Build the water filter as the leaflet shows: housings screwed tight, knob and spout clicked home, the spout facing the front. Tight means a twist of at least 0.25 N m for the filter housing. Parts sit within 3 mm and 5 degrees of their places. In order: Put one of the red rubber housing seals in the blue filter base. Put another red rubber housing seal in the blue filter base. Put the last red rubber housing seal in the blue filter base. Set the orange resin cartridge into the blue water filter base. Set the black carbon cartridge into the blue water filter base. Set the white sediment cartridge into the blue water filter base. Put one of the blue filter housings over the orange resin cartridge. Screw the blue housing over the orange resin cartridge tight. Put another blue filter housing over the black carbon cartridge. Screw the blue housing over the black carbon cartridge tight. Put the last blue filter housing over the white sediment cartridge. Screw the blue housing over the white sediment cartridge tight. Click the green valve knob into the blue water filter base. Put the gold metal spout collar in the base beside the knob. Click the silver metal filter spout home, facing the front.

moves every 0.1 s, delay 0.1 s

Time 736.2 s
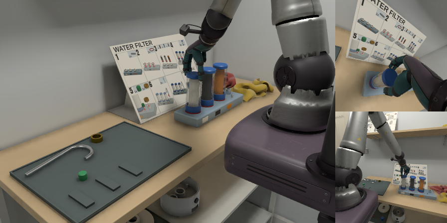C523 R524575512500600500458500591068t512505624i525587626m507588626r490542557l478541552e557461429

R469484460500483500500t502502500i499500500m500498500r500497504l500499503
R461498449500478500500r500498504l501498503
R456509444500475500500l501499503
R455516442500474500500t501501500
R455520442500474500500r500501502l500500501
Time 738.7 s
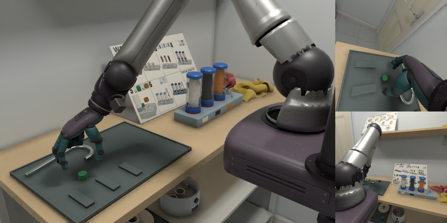C523 R448604416501600500406500466068t515505624i524588625m507588626r490540566l479539560e524482444

hold
hold
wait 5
R502499501
hold
hold
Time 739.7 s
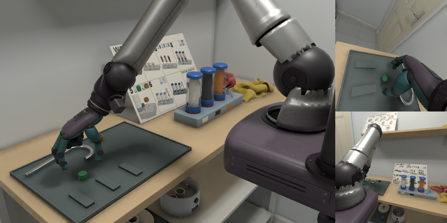C523 R448604416500600500406501465068t515505624i524588625m507588626r490540566l479539560e524482444

hold
hold
R501505500t500511500i500490500m500489500
R500511501t500513500i500488500m500488500
R500518501499500501500t500512500i500489500m500488500
R500521501t500509500
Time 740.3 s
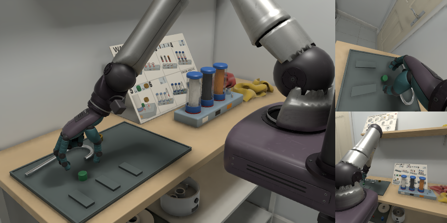C523 R448606416501600500406501465051t515514624i524580626m507580626r490540566l479539560e524484445

R501521501t500502500i500495500m500494500
R501520501t500502500i500496500
R501514500t500502500m500497499
Rt501513498i499493499m499493498r500500498l500501498
Rt500504499i500497499m500498499r499500500l500501500
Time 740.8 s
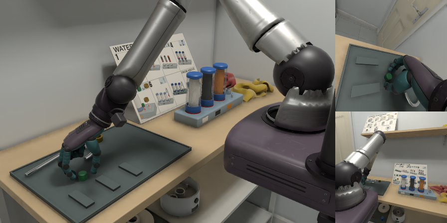C523 R448614416500600499406500465035t515521624i524572626m507571625r490540566l479539560e521492453

Rt500498500i500501500m500502500r500500501
Rm500504501l501500501
hold
Rt500504500i500496500m500496500
hold
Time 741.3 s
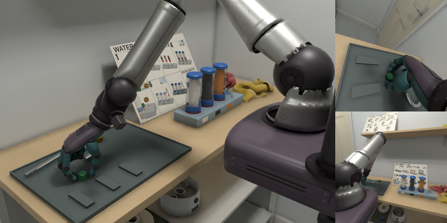C523 R448614416500600499406500465032t515523624i523571625m506570625r490540566l479539560e521493454

Ri500495500m500495500
Rt500503500i500496500m500496500
Rt500503500i500496500m500496500
Ri500495500m500495500
Rt500503500i500495500m500496500
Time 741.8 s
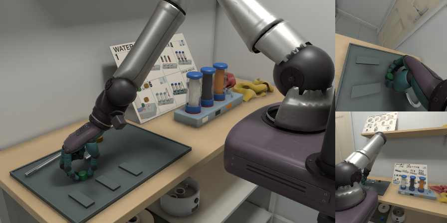C523 R448614416500600499406500465020t515529624i523564625m506563625r490540566l479539560e521493454

Rt499498500i500495500m500501500
R502498501t500504499i500498499m500498499
R505491503500501500500t501516496i499494498m500493497r500500498l500500498
R511483508500502500500t502522493i499493497m500490496r500500497
R524478516500504500500t502516495m499492497r500500497l500500497
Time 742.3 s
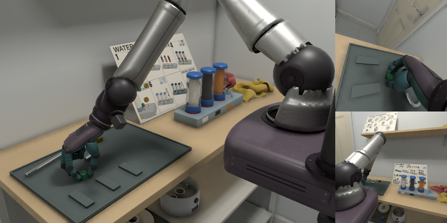C523 R448614416500600499406500465016t515530624i524560625m506561625r490540566l479539559e521492454

R538478526500506500500t502517494i498492497m499491496r500500497
R550481534500508500500t502517494i498491497m499490496r500500497l501500498
R557483539500510500500t501518494r500500497l501501498
R560485541500510500500t501519493i498490496m500490495r500500497l501501498
R561486542500510500500t501522492i498489496m500488495l500500498
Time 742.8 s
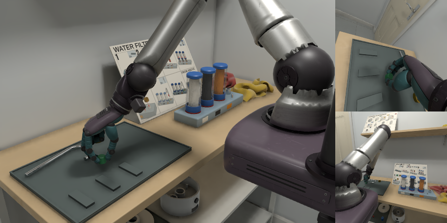C523 R461606426500600499404500473014t516532624i524560625m506561625r490540561l479540555e537485458

R562487543500511500500t502524490i498488495m500487494r500501497l500500498
R562487543500512500500t502525490l500500498
R561488543500513499500
R561489544500515499500r499501499l500501499
R560490545500516499500
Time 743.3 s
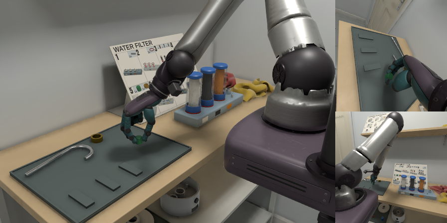C523 R484601443499600500401499488013t516532624i524559625m506561625r491541557l479540552e564480463

R560491546500518500500
R559491547500520500500r500501499l500501499
R558492548500522500500
R557493548500524499500
R556494548500525499500t501521492i498490496m499488494r500501499
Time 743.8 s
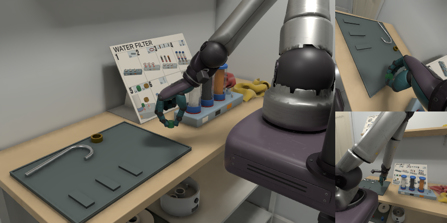C523 R507597462499600500401499513013t516532624i524559625m506561625r490542556l478542551e589476457

R555495548500526499500t500516495i498493498m499491496
R553496547500526500500
R551496546500526500500
R549497545500526500500i499492497
R547497544500526499500
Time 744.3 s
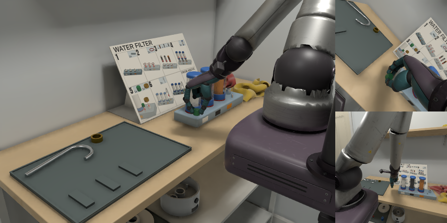C523 R527596480499600499411500545014t516531624i523559625m505561625r490543555l478542551e602474448

R545497544500526499500
R544498543500526499500
R543498543501526500500
R543498542501526500500
R543498542501526500500e496498501
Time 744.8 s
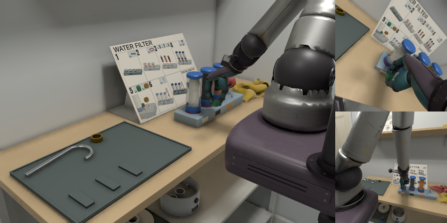C523 R544595498500600499432500573014t516531624i524559625m505561625r490543555l478542551e604473444

R543498542500526499500e491498503
R542498542500526499500e486498507
R542499544500526499500e480498510
R540499547500526499500t500519494m500490496e473499516
R537502553500525500500t500521492i498491497m500489495e464502524
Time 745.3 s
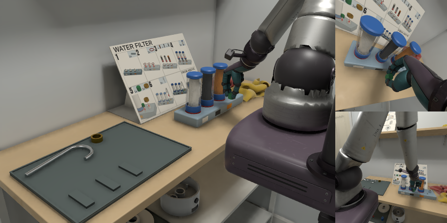C523 R561594515500600499461500592013t516531624i524559625m505561625r490543555l478542551e601472445

R531504559500523500500t501524490i498490496m500487494
R518508563501518499500t501525490i498489496
R505511564501511499500
R495514555
R491516543501502499500
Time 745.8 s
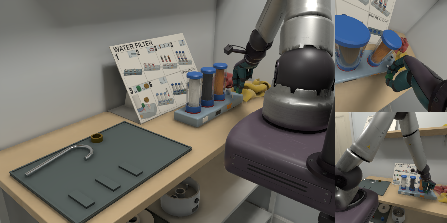C523 R571597537499600499488501599013t516532624i524559625m505561625r490543555l478542551e583475457

R492513526
hold
hold
hold
hold
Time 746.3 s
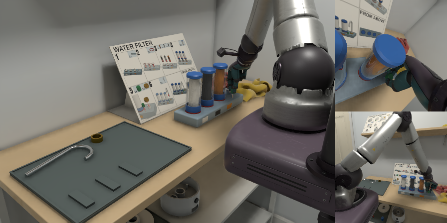C523 R568601549500600500490500600013t516532624i524558625m505561625r490543555l478542551e574481466

hold
hold
R500499498
hold
R500499498
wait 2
R499500498
R498501497
R498503497
R499505498
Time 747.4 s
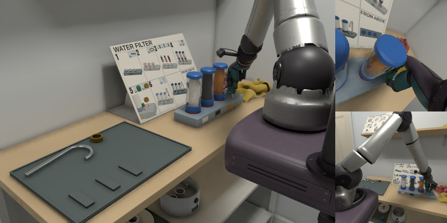C523 R568602549500600500490500600013t516532624i524558625m505561625r490543555l478542551e575482466

R499506498m500486493
R500506499
R501506499
R500507499
R500507498
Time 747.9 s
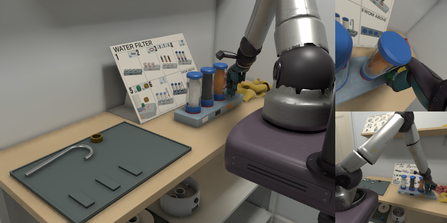C523 R568604548500600500490500600013t516532624i524558625m506561625r490543555l478542551e577483467

R500506498t500521492i498491497m500487494
R500505498t499516495i498494498m500489495
hold
Rt500519493i498492497m499488494
Rt501522492i498490496m499487494
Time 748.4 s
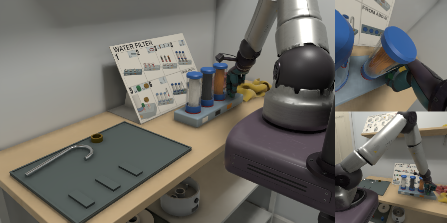C523 R567606548500600500490500600013t515532624i524559625m507561625r490543555l478542551e580484468

Rt501524491i498489496m499485494
hold
Rm499485493
R500499499
hold
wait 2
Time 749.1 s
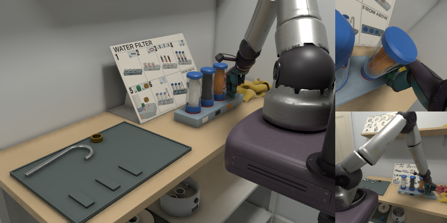C523 R567606548500600500490500600013t515532624i523558625m506561625r490543555l478542551e579484468

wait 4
R501500498500501500500t501518494i499493498m500490496
R501501498t500505499i500498500m500497499
Rt500499500i500501500m500501500
R501497498500501500500t500497500i499503500m500503500
R501485499t500495500i500506500m500505500r500500501
R501468500t500494500i500507500m500505500r500499502l500499501
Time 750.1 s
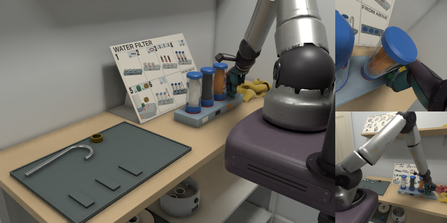C523 R567606548500600500491500600017t515530624i524561625m506563625r490543555l478542551e579484468

R501448501t500497500i500507499r500498506l501498505
R500434501i500503500m500501500r500499504l500498504
R498427499500499500500r500499506l501498506
R494424497500497500500r500499505
R486427491500494500500l501500504
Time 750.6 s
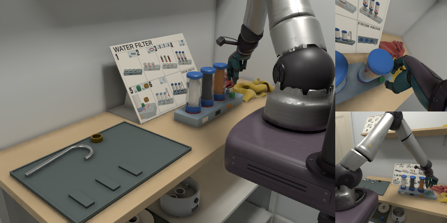C523 R568588549500600500491500600028t515526624i524569625m506568625r490541561l478539556e562476459

R476431485500491500500r500500502
R463443477500486500500l500500501
R452456471500483500500
R444474465499479500500
R439488462500478500500
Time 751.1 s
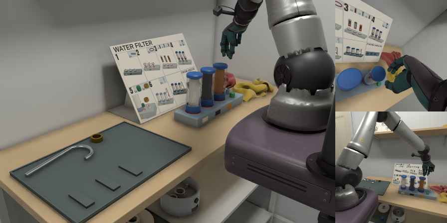C523 R558563543500600500478500598028t515526624i524568625m506568625r490540566l479539560e556466442

R437500460499477500500
R437508460500477500500
R437513460500477500500
R437515460500476501500e498498493
R437516460500476501500
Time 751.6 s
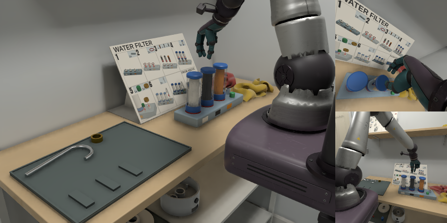C523 R534563528500600500450500587028t515526624i524568625m506568625r490540566l479539560e557462433

R437516461500475501500
R437518461500475500500
R438518462500474500500
R439519462500474500500
R441519463500474500500
